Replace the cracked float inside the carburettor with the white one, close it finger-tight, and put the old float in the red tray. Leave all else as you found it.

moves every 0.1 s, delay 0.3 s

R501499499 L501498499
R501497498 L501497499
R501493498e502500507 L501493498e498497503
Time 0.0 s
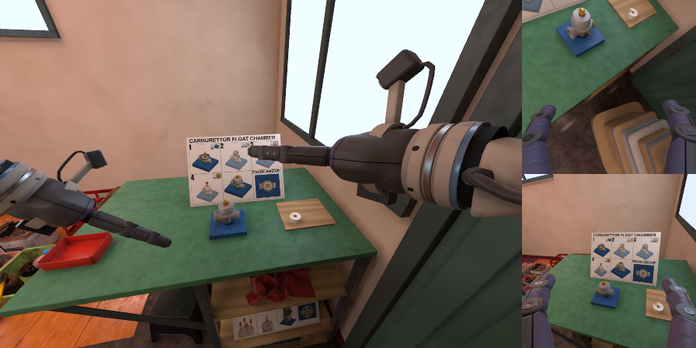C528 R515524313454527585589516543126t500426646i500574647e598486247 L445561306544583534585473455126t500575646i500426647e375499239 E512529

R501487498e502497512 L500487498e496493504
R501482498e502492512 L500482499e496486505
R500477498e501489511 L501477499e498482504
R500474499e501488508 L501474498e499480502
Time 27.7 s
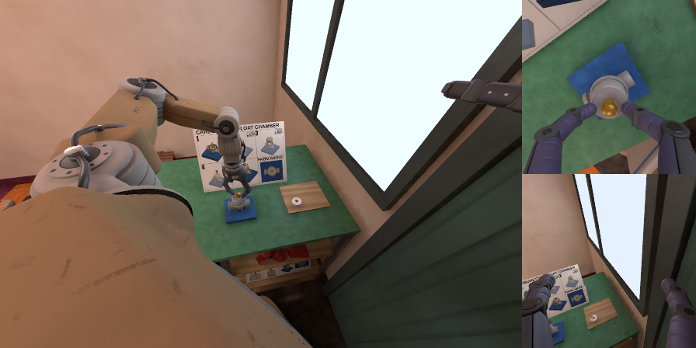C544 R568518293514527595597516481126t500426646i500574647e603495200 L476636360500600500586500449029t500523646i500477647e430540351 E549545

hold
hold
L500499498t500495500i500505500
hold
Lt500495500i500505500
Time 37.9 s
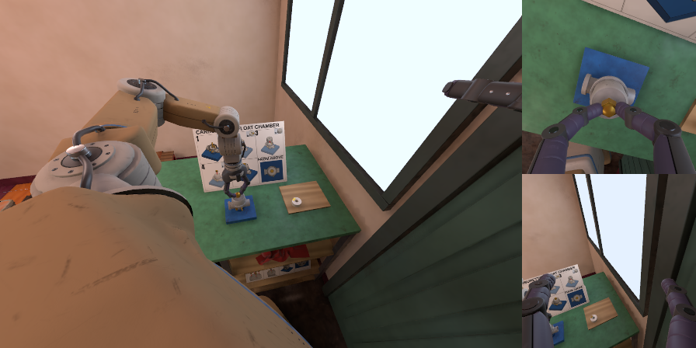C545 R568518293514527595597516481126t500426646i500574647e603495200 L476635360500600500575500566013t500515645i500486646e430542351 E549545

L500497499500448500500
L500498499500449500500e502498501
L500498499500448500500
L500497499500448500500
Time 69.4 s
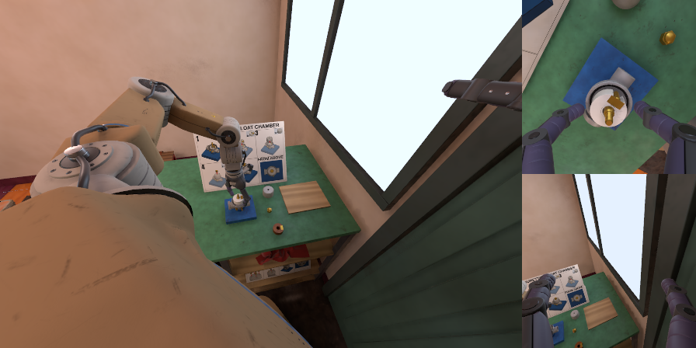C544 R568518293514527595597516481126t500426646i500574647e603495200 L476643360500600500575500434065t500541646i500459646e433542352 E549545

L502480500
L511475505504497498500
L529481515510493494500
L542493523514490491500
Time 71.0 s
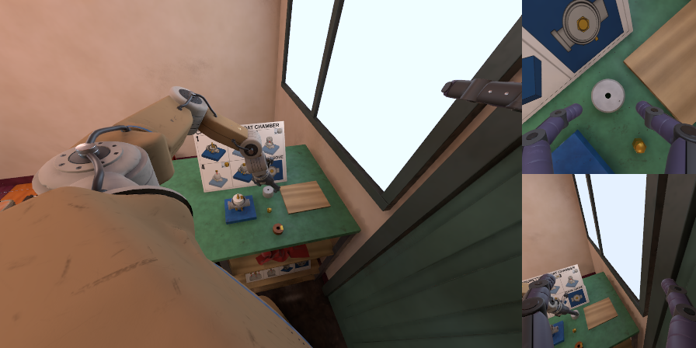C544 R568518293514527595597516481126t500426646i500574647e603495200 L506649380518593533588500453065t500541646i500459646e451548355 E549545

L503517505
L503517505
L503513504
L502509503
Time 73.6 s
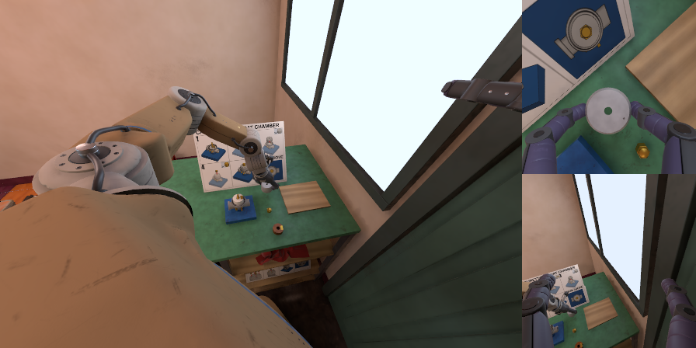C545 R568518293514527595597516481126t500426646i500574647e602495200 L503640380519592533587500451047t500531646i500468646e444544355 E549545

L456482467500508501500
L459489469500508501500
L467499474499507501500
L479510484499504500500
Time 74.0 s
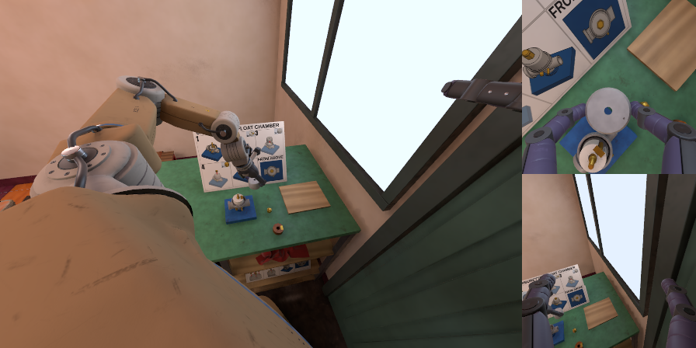C544 R568518293514527595597516481126t500426646i500574647e603495200 L488629369522592531582500442047t500531646i500468646e421540347 E549545

L489516492
L496517496
L499511498
hold
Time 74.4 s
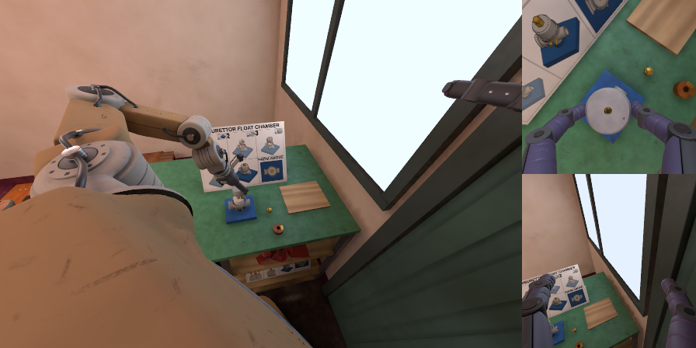C544 R568518293514527595597516481126t500426646i500574647e603495200 L476632361524593529577500436047t500531646i500468646e410542340 E549545

L499499498
hold
hold
hold
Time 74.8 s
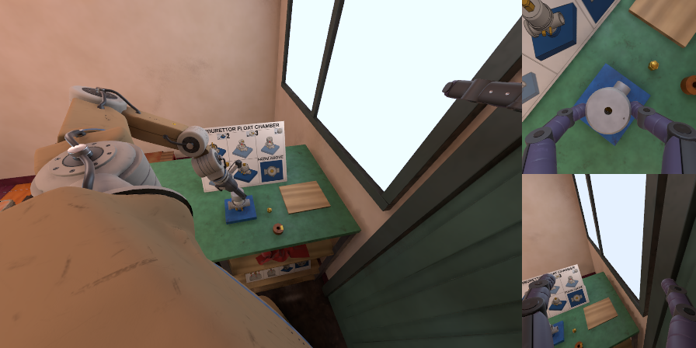C544 R568518293514527595597516481126t500426646i500574647e603495200 L476635360524593529577500436047t500531646i500468646e410542340 E549545

L501499498
L502500498
L501502498
L500503498
L500503499
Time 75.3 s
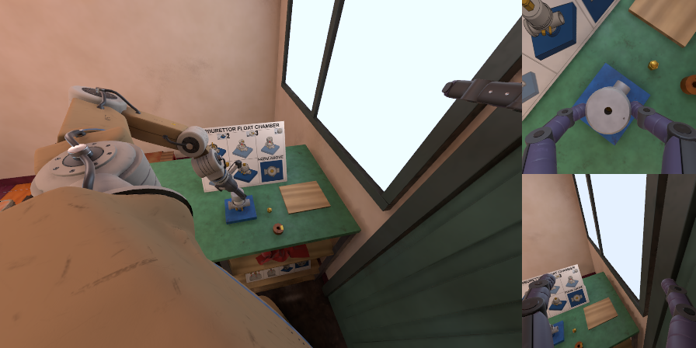C544 R568518293514527595597516481126t500426646i500574647e603495200 L476636360524593529577500436047t500531646i500468646e411542341 E549545

L500503499
L500503499
L500503499
L500504498
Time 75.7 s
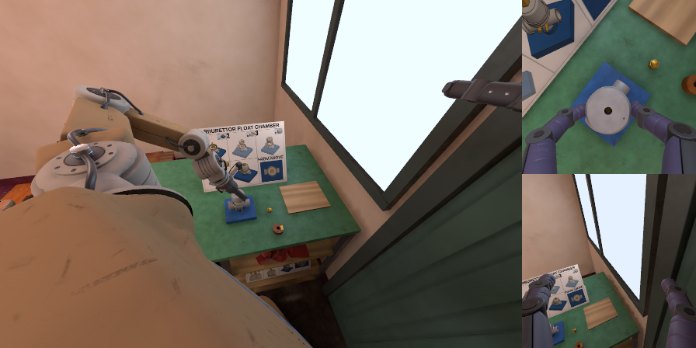C544 R568518293514527595597516481126t500426646i500574647e603495200 L476638360524593529577500436047t500531646i500468646e412543341 E549545

L499504498
L500503499
L500503499
L500503499
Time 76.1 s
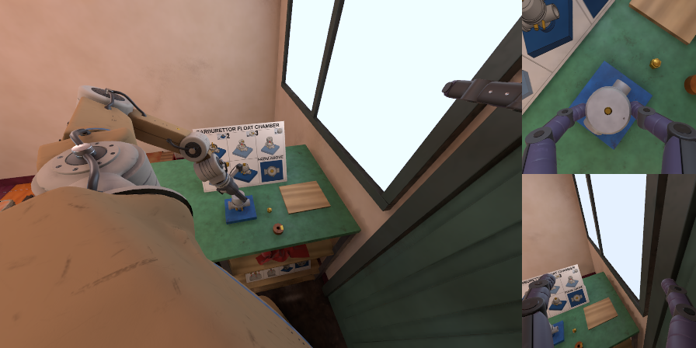C544 R568518293514527595597516481126t500426646i500574647e603495200 L476640360524593529577500436047t500531646i500468646e413543342 E549545

L500502498
L500500498
hold
hold
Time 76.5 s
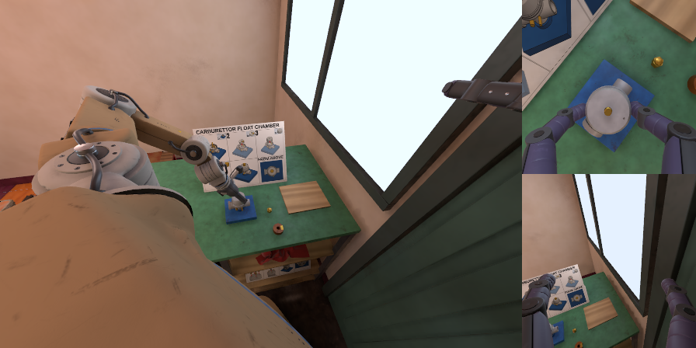C544 R568518293514527595597516481126t500426646i500574647e603495200 L476642360524593529577500436047t500531646i500468646e414543343 E549545

Lt500487497i500520495
Lt500501500i500501500
Lt500502500i500498500
Lt500504500i500496500
Lt500508500i500492500
Lt500509500i500491500
Lt500506500i500495500
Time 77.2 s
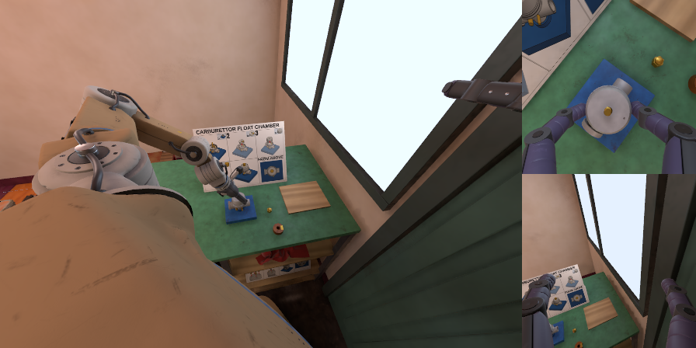C544 R568518293514527595597516481126t500426646i500574647e603495200 L476642360524593529577500436052t500534646i500465646e414543343 E549545

Lt500502500
L498492497
L496481494
L499473493497492498500
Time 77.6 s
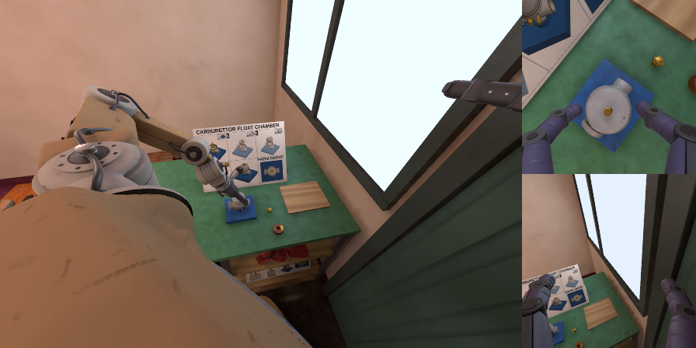C544 R568518293514527595597516481126t500426646i500574647e603495200 L476642360524593529577500436067t500542646i500458646e414543343 E549545

L505472493492479496500
L511477496489468495500
L516485499487461494500
L518492499487457494500
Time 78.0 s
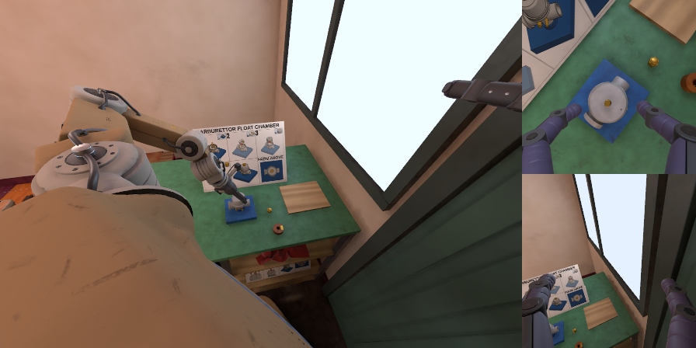C544 R568518293514527595597516481126t500426646i500574647e603495200 L476634358524593528582496443067t500542646i500459646e411542341 E549545

L518497499487457495500
L519500500488457495500e533495517
L520501500488456496500
L520502501489456496500
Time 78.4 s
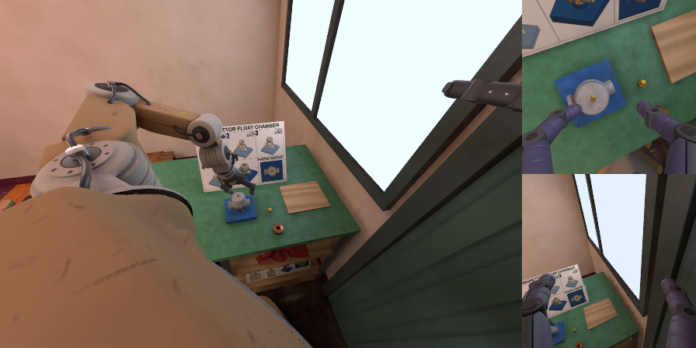C544 R568518293514527595597516481126t500426646i500574647e603495200 L482629357518596522598481501067t500542646i500459646e422541348 E549545

L519504500490456497500
L520505500491455498500
L520506501491455499500
L520508501492455499500e532504505
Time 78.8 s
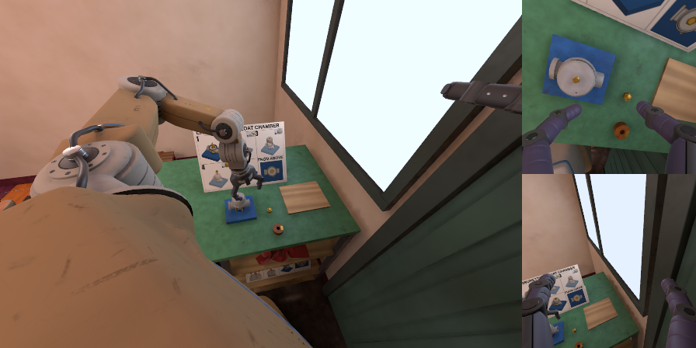C544 R568518293515527595597516481126t500426646i500574647e603495200 L491631358512598515574481564067t500542646i500459646e435541353 E549545

L519510501493455500500e532503504
L519514501494456500500
L519517501494457501500
L517522500495461502500
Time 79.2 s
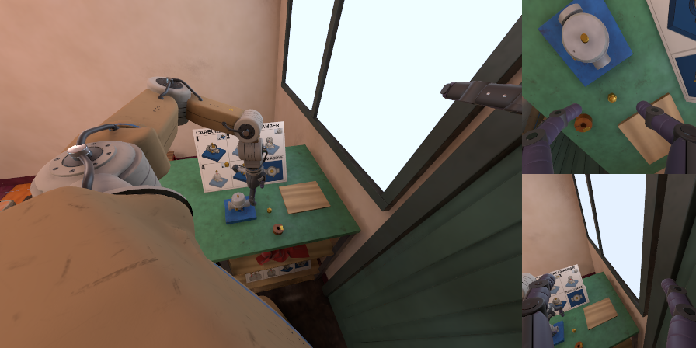C544 R568518293515527595597516481126t500426646i500574647e603496200 L499635359506600508517491598067t500542646i500459646e449542356 E549545

L513526500497469502500
L508526499499479501500
L504523499500489500500
L502515499500496500500
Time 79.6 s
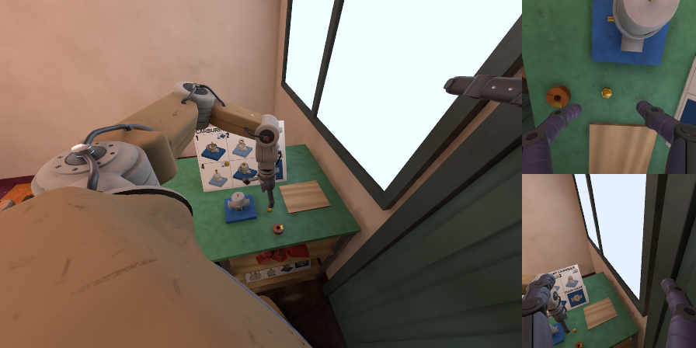C544 R568517293514527595597516481126t500426646i500574647e602495200 L507643359500600501458499591067t500542646i500459646e461548355 E549545

L500506499
hold
hold
hold
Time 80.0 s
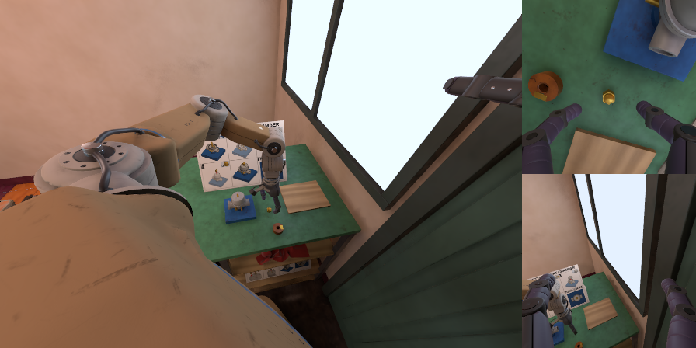C544 R568517293514527595597516481126t500426646i500574647e602495200 L508652359499600500444500583067t500542646i500459646e464553354 E549545

L501508499500502499500t500488500i500512500
L501517499500503499500t500494500i500509500
L500518498i500504500
L500514498501501500500t500496500i500505500
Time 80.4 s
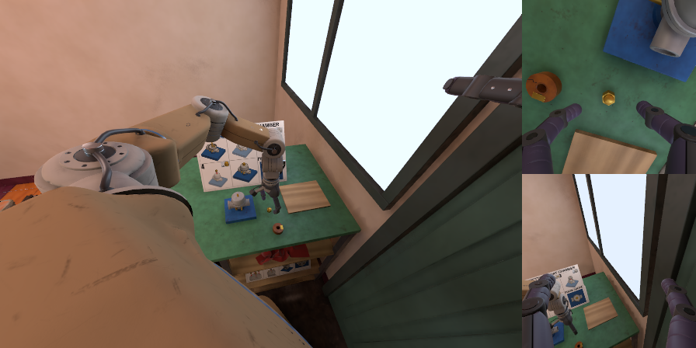C544 R568517293514527595597516481126t500426646i500574647e602495200 L508653360500600500445500583066t500542646i500459646e464554354 E549545

L499508499t500492499i500511498
Lt500483496i500524494
Lt500496499i500505499
Lt500503501i500495502
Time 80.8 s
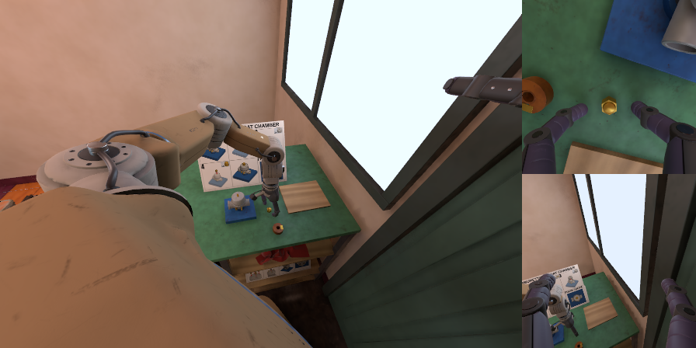C544 R568517293514527595597516481126t500426646i500574647e602495200 L509661359500600500447500585046t500531646i500469646e466558352 E549545

hold
hold
Lt500496500i500504500
Lt500496500i500505500
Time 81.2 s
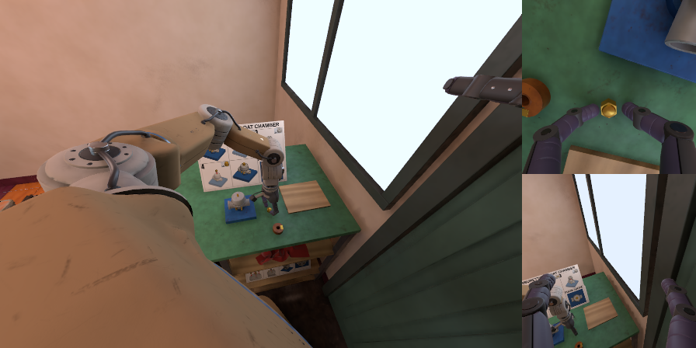C544 R568517293514527595597516481126t500426646i500574647e602495200 L508661360500600500447500585035t500527645i500475646e466558352 E549545

Lt500496500i500505500
Lt500496500i500505500
Lt500496500i500505500
Lt500496500i500505500
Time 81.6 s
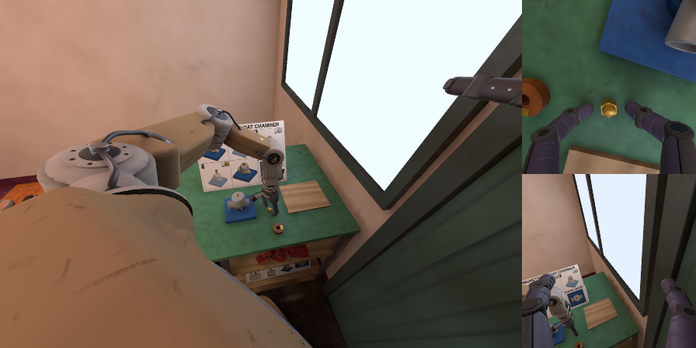C544 R568517293514527595597516481126t500426646i500574647e602495200 L508661360500600500447500585033t500525646i500476647e466558352 E549545

Lt500496500i500505500
Lt500496500i500505500
Lt500496500i500505500
Lt500496500i500505500
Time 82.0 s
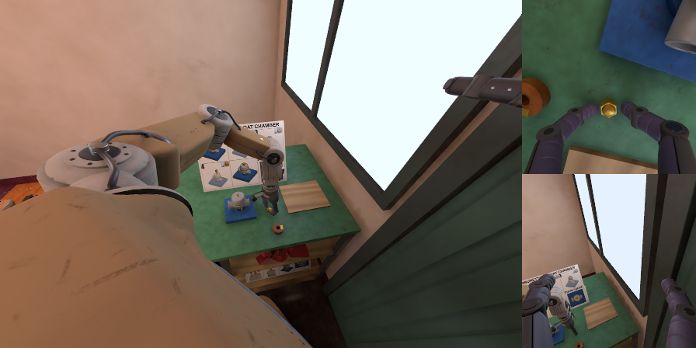C544 R568517293514527595597516481126t500426646i500574647e602495200 L508661360500600500447500585024t500521646i500481647e466558352 E549545

Lt500496500i500505500
Lt500495498i500509496
Lt500488495i500519491
Lt500481491i500528484
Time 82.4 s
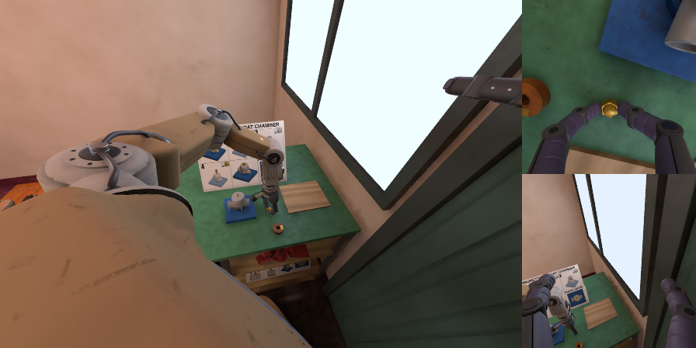C544 R568517293514527595597516481126t500426646i500574647e602495200 L508661360500600500447500585016t500517646i500485647e466558352 E549545

L500493498i500526486
L500481498500499500500i500527486
L497468499500494500500
L492457499500485500500
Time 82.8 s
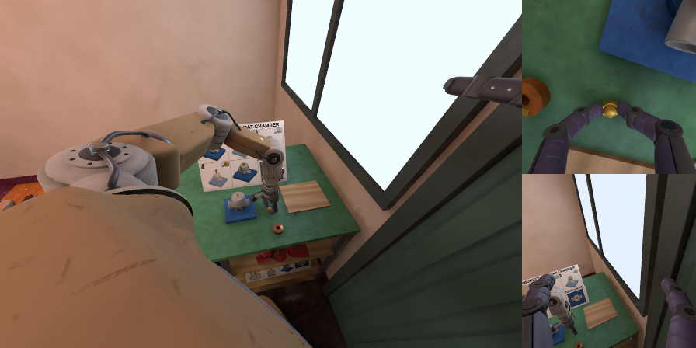C545 R568517293514527595597516481126t500426646i500574647e602495200 L508660359500600500447500585013t500516645i500487646e466557353 E549545

L487454499500474500500e480478505
L482460499499462500500e477481503
L478468500499455500500e477485502
L476475500499452501500e478486501
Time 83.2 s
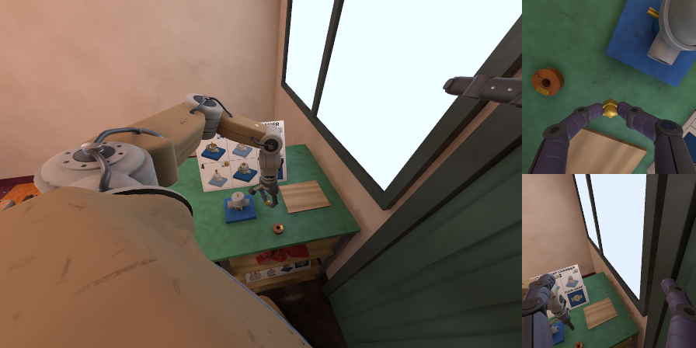C545 R568517293514527595597516481126t500426646i500574647e602495200 L505645359501600501430500571013t500516645i500487646e458549355 E549545

L477482499499453501500e481488500
L477485499500452500500e480488499
L477488499500453500500e480491498
L478490499499454500500
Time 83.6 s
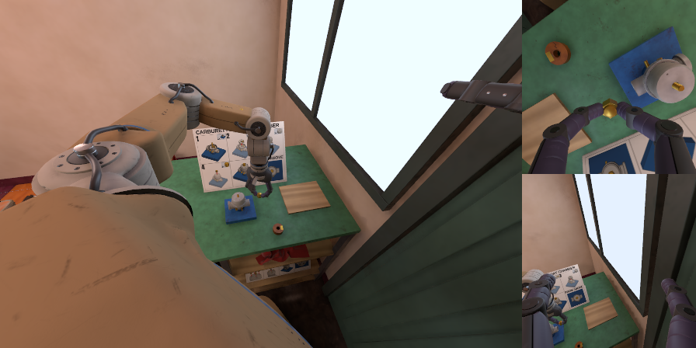C544 R568518293514527595597516481126t500426646i500574647e603495200 L496634360500600500400500509013t500516645i500487646e447543355 E549545

L478492500499453500500
L477493500500453500500
L478495499500456501500
L481498499500462501500
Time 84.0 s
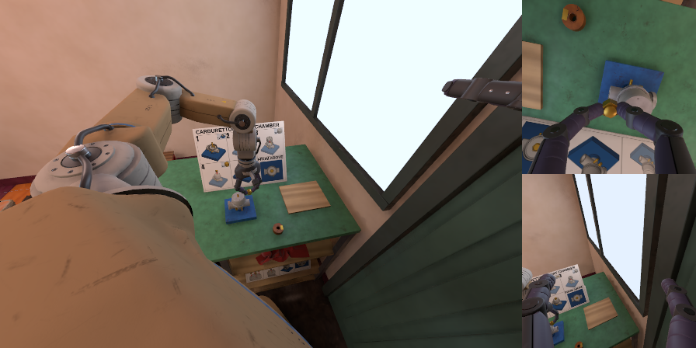C544 R568517293514527595597516481126t500426646i500574647e603495200 L486630360501600500419501442013t500516645i500487646e437541354 E549545

L486502499500470500500
L491507499500480500500
L495508499500490500500
L497504499500496500500
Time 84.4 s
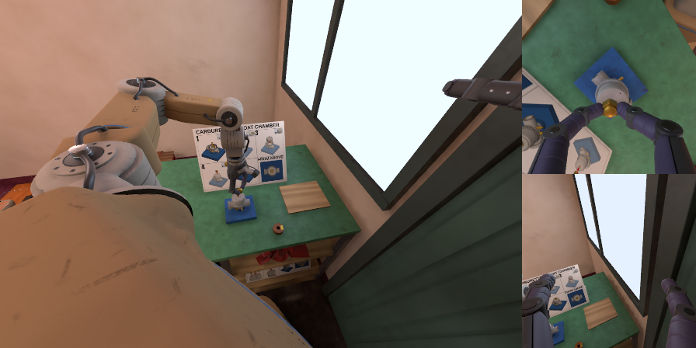C544 R568517293514527595597516481126t500426646i500574647e603495200 L478630360500600500464500407013t500516645i500487646e429541351 E549545

hold
hold
hold
hold
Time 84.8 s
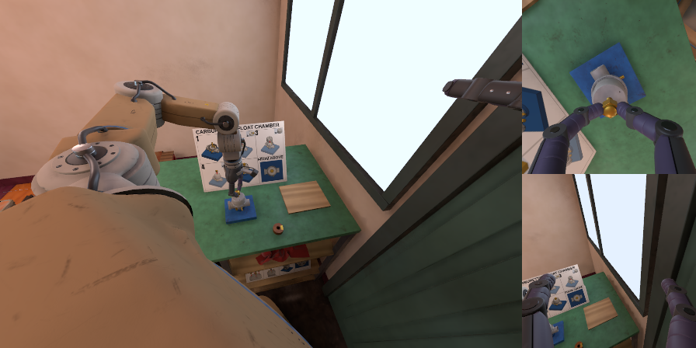C544 R568517293514527595597516481126t500426646i500574647e603495200 L476632360500600500473500404013t500516645i500487646e429542351 E549545

L501499499
L501501499
L500502498t500481491i500526487
L499502498
L500502498
L500503499
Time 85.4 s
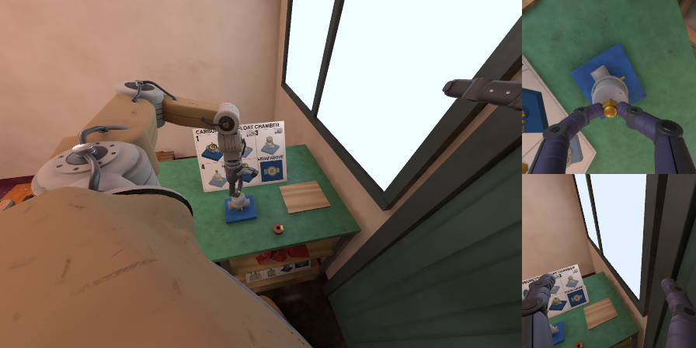C544 R568517293514527595597516481126t500426646i500574647e603495200 L477633360500600500473500404013t500516645i500487646e429543351 E549545

L500503499
hold
hold
hold
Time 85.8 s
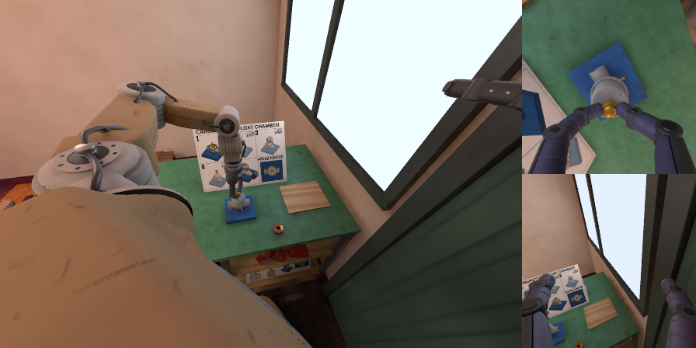C544 R568517293514527595597516481126t500426646i500574647e603495200 L476636360500600500473500404013t500516645i500487646e429543351 E549545

L500498498500514500500
L500498498500529500500
L500498498501540500500e502496501
L500498498501549500500
L500498498500553500500
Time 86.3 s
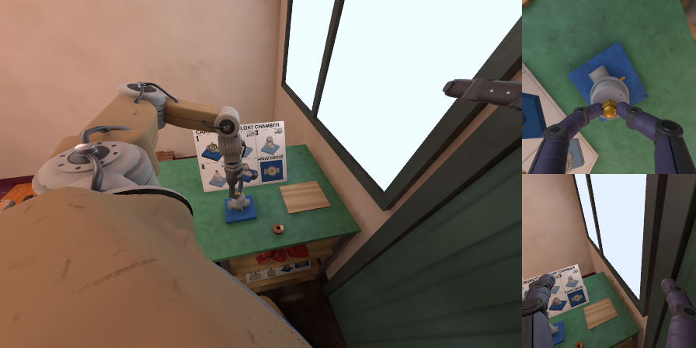C545 R568517293514527595597516481126t500426646i500574647e603495200 L476636360500600500459500409013t500516645i500487646e429543351 E549545

L500498498500553500500
L500498498500554500500
L500498498500554501500
L500498498500554501500
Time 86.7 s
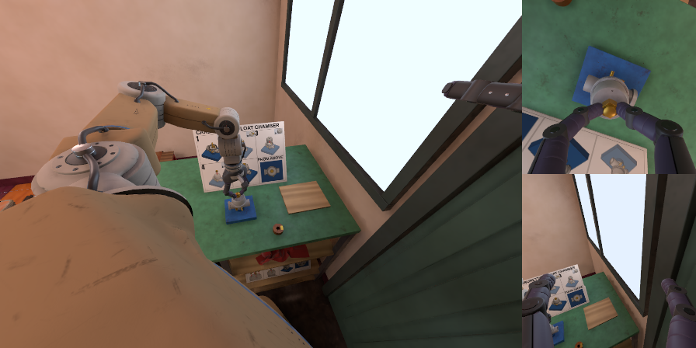C544 R568518293514527595597516481126t500426646i500574647e603495200 L476636360500600500408500460013t500516645i500487646e429543351 E549545

L500498499500554500500e502497501
L499498499500553500500
L499498499501555500500
L499498499501554500500
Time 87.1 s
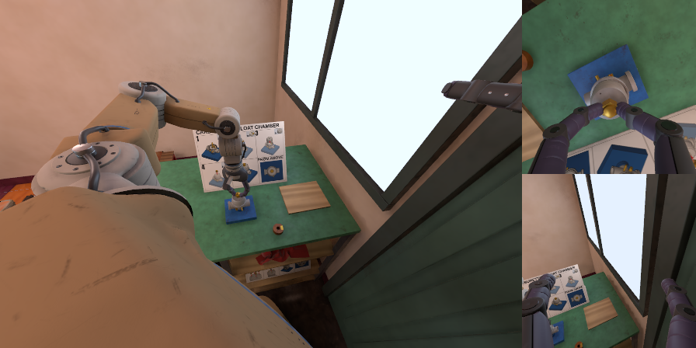C545 R568518293514527595597516481126t500426646i500574647e603495200 L476636360500600500408500539013t500516645i500487646e430542351 E549545

L500498499500554500500
L500498499500553500500e504496502
L500498499500553500500
L500498499501554500500
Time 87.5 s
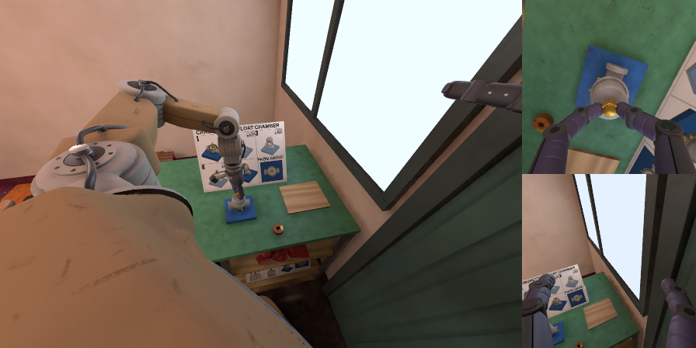C544 R568518293514527595597516481126t500426646i500574647e603495200 L476636360500600500467500594013t500516645i500487646e430542351 E549545

L500498499501555500500
L500498499500555500500
L500498499500554500500
L500498499500554500500
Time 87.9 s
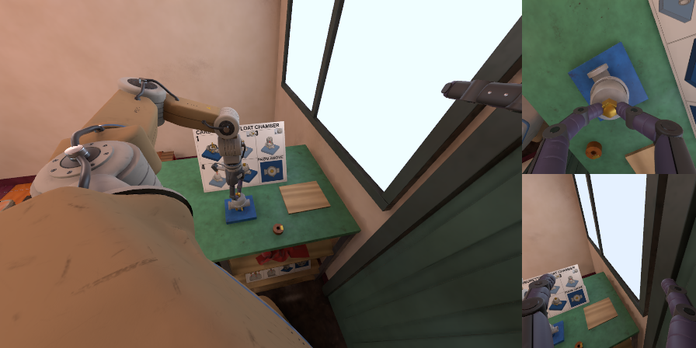C544 R568518293514527595597516481126t500426646i500574647e603495200 L476636360500600500545500589013t500516645i500487646e430541351 E549545

L500498499500553500500e502497501
L501498499501554500500
L501498499501555500500
L501498499500553500500
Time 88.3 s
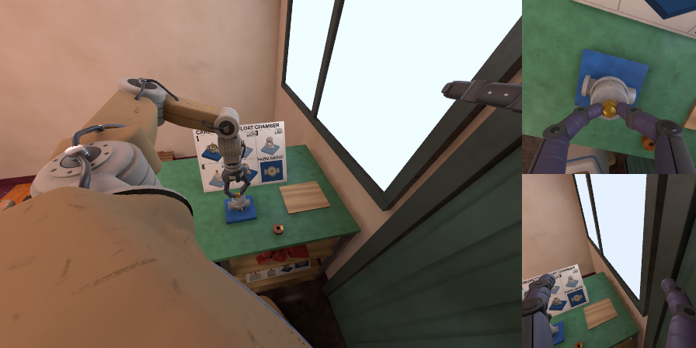C544 R568518293514527595597516481126t500426646i500574647e603495200 L476636360500600500596500529013t500516645i500487646e430541351 E549545

L501498499500553500500e502496501
L501498499500554500500
L500498499500550500500
L500498498500532500500
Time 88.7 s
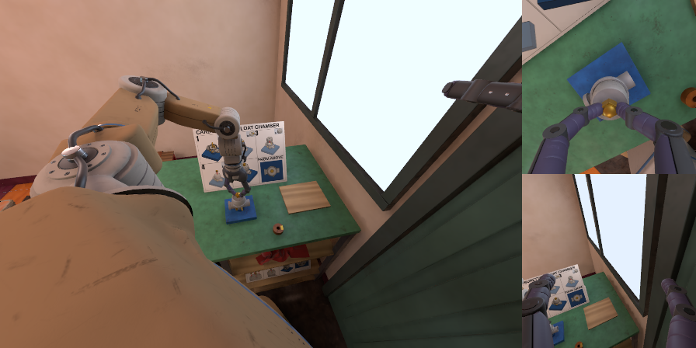C544 R568518293514527595597516481126t500426646i500574647e603495200 L476636361500600500586500449013t500516645i500486646e431540352 E549545

hold
hold
L500498499500500500500
hold
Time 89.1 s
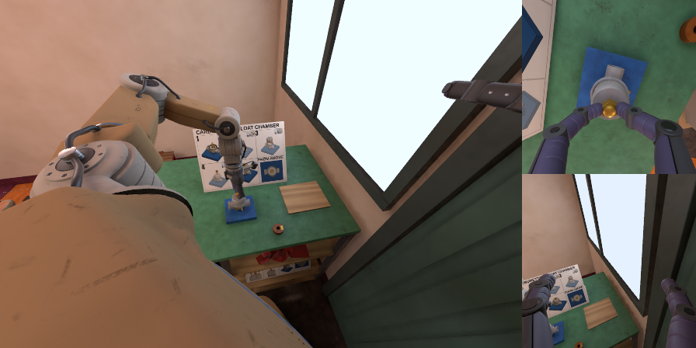C544 R568518293514527595597516481126t500426646i500574647e603495200 L476636361500600501544501410013t500516645i500486646e431539352 E549545

hold
Lt500486494i500521490
Lt500495498i500507497
Lt500501500i500499500
Lt500503500i500497500
Lt500505500i500495500
Lt500507500i500492500
Lt500505501
Lt500502501i500496500
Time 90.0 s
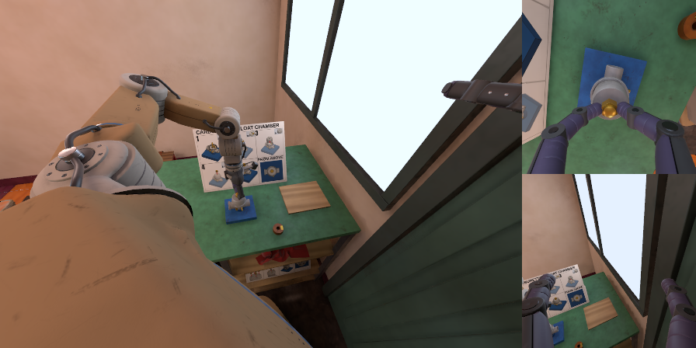C544 R568518293514527595597516481126t500426646i500574647e603495200 L476636361500600500544501410018t500518645i500484647e431539352 E549545

L500499498500496500500
L500499498500476500500
L500498498500454500500
L499498499500444500500
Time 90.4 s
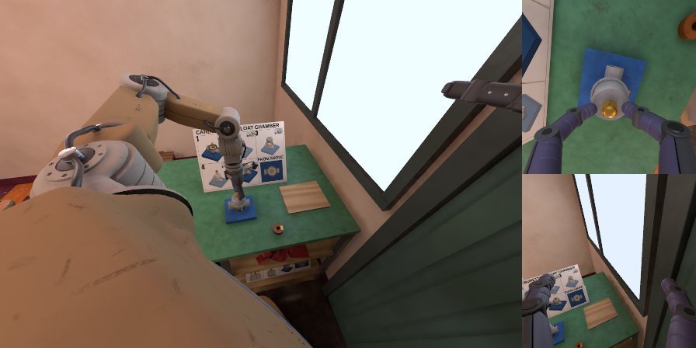C544 R568518293514527595597516481126t500426646i500574647e603495200 L476636361500600500545500411030t500524646i500477647e431539352 E549545

L499498499500443499500e500499501
L500498498500442500500
L500498498500443500500
L500498498501442500500
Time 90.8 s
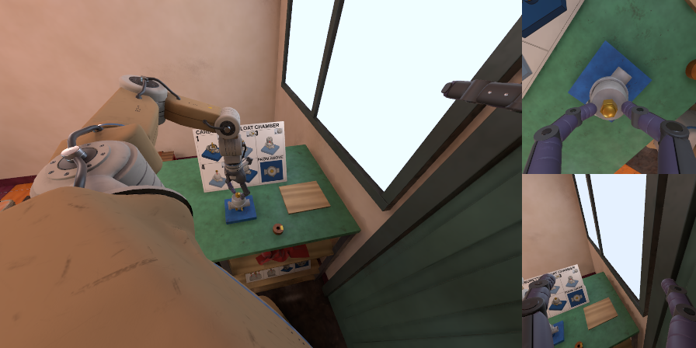C544 R568518293514527595597516481126t500426646i500574647e603495200 L476636361500600500591500458029t500523646i500477647e431540351 E549545

L500498499501443500500
L500498499500443500500
L500499498500442500500
L500498498500443500500e502499501
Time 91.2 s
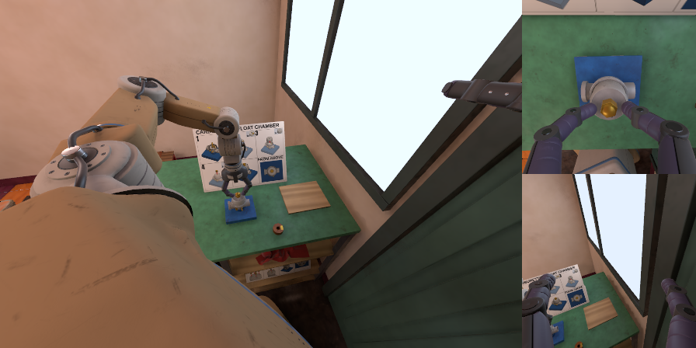C544 R568518293514527595597516481126t500426646i500574647e603495200 L476636360500600501591500542029t500523646i500477647e430541351 E549545

L500498498500442500500
L500498499500442500500
L500499499500443500500
L500498499500442500500
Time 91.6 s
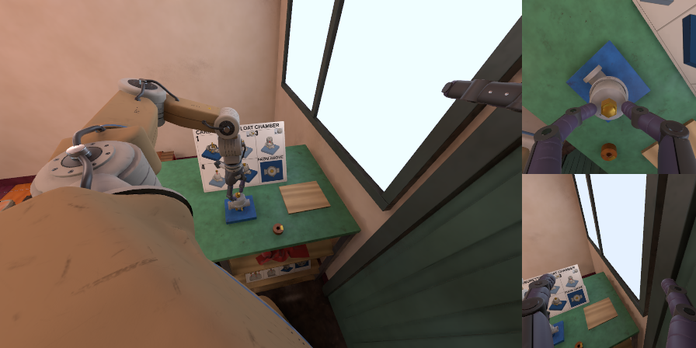C544 R568518293514527595597516481126t500426646i500574647e603495200 L476636360500600500525500597029t500523646i500477647e430541351 E549545

L500498498500442500500
L500498498500442500500e502499501
L500498498500443500500
L500498499500443500500
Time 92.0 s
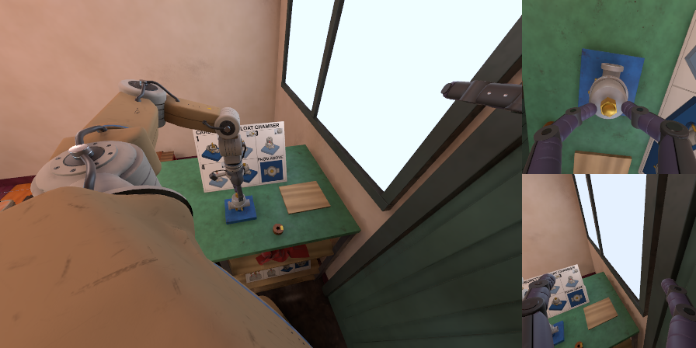C544 R568518293514527595597516481126t500426646i500574647e603495200 L476636360500600500433500575029t500523646i500477647e430542351 E549545

L499499499500443500500
L499498498500443500500
L500498498501442500500
L500498498501442500500
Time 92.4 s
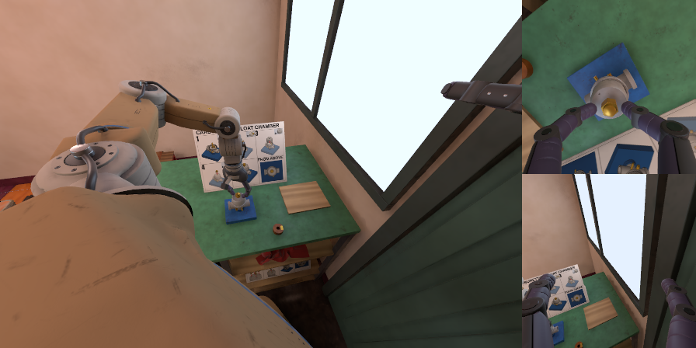C544 R568518293514527595597516481126t500426646i500574647e603495200 L476636360500600500400500508029t500523646i500477647e430543351 E549545

L500498499500447499500e501497501
L500498499500467499500
L500498499500488500500
hold
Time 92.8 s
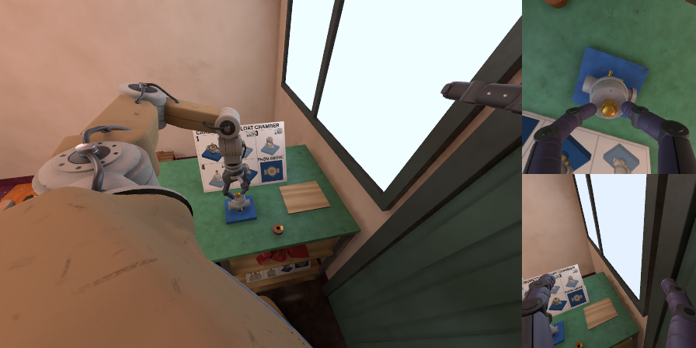C544 R568518293514527595597516481126t500426646i500574647e603495200 L476636360500600500429500430029t500523646i500477647e430543351 E549545

hold
Lt500495500i500505500
hold
Lt500494500
